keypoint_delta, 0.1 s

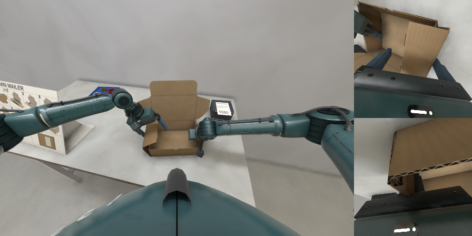R 105 508 368, -3 88 47, -100 -1 -4, 9. L -106 433 349, 43 90 2, -90 43 -4, 107. Base. Head 0 45. Camera 530, 0 70 71, 100 0 0

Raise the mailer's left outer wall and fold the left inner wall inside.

R502515499495496505504496506 L494502502534498500513477500 B500500500
